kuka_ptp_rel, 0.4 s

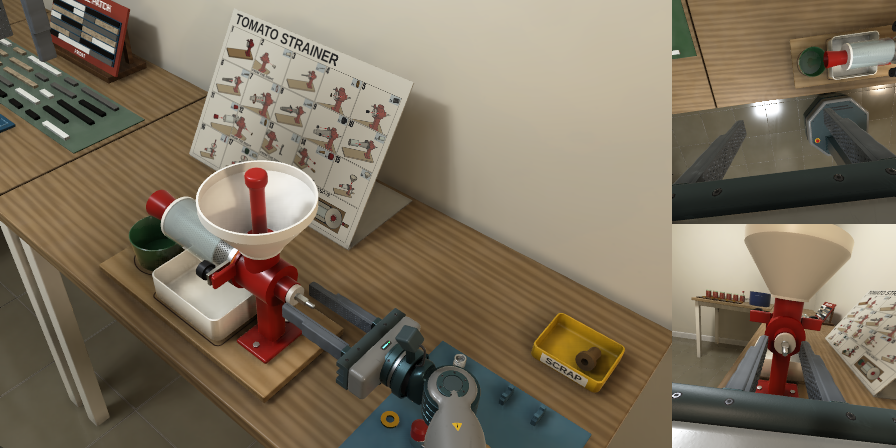R joints 39 39 -50 93 -40 51 -86, 586 -39 155, 0 100 0, 100 0 0, 46. L joints -18 127 28 96 127 -90 22, 510 461 435, 1 -4 -100, 1 -100 4, 114. Torso joints 702. Base. Camera 93 -508 888, 58 49 -65, 65 -76 2

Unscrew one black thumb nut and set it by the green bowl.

R: PTP_REL {A1 -1.47, A2 3.31, A3 2.89, A4 -1.79, A5 2.63, A6 5.07, A7 -1.93}
L: PTP_REL {A1 7.24, A2 -14.51, A3 -1.77, A4 16.85, A5 2.37, A6 11.10, A7 11.73}
L: GRIP(96.1)
SET_base({forward 0.0, left 0.0, turn_left -0.04})
